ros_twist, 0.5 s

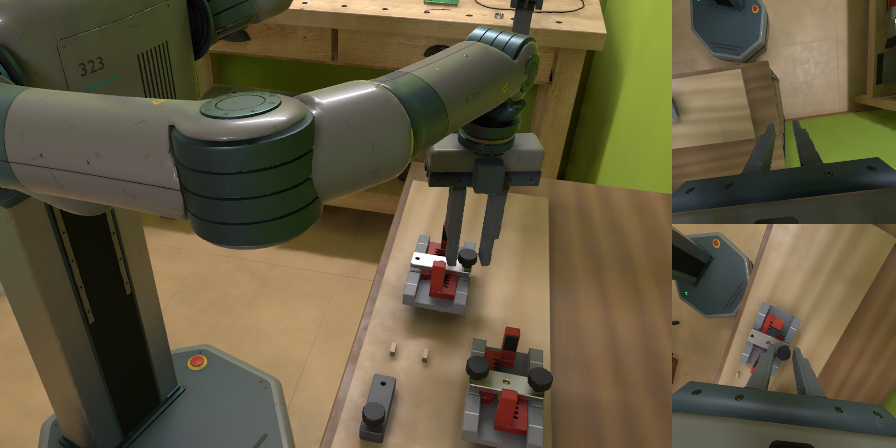R 575 116 86, 0 0 -100, 85 53 0, 32. L 491 501 187, 0 0 -100, -29 96 0, 33. Base. Camera 767 -527 608, -42 69 -59, 85 52 -1

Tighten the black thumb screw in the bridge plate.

right_twist: {linear: {x: 0.000, y: 0.001, z: 0.000}, angular: {x: 0.00, y: 0.01, z: 2.04}}
right_gripper: {position: 0.032}
left_twist: {linear: {x: 0.000, y: 0.000, z: 0.000}, angular: {x: 0.00, y: 0.00, z: 0.00}}
left_gripper: {position: 0.033}
cmd_vel: {linear: {x: 0.000, y: 0.000}, angular: {z: 0.000}}
